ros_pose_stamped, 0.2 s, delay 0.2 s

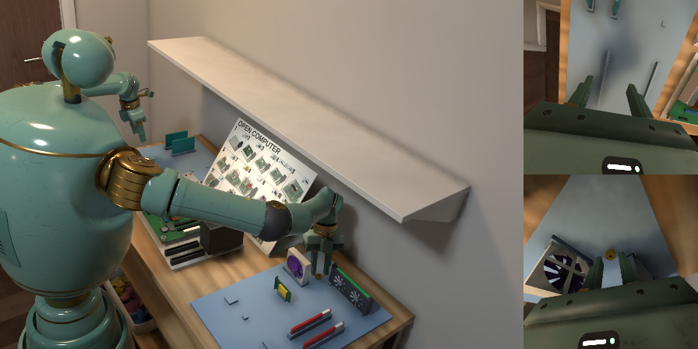R 518 -499 38, -19 -22 -96, 77 -64 0, 28. L 487 325 147, 20 -4 -98, -23 -97 0, 60. Base. Camera -404 -942 964, 68 51 -53, 66 -75 11
right_pose: {position: {x: 0.5179, y: -0.4988, z: 0.0382}, orientation: {x: 0.896, y: 0.418, z: -0.134, w: 0.061}}
right_gripper: {position: 0.0280}
left_pose: {position: {x: 0.4868, y: 0.3251, z: 0.1470}, orientation: {x: 0.988, y: -0.113, z: 0.102, w: 0.010}}
left_gripper: {position: 0.0595}
base: {forward: 0.0000, left: 0.0000, turn_left: 0.000}

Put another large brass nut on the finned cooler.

right_pose: {position: {x: 0.5184, y: -0.4979, z: 0.0269}, orientation: {x: 0.896, y: 0.418, z: -0.134, w: 0.061}}
left_pose: {position: {x: 0.4867, y: 0.3253, z: 0.1470}, orientation: {x: 0.988, y: -0.113, z: 0.103, w: 0.010}}
base: {forward: 0.0000, left: 0.0001, turn_left: 0.000}
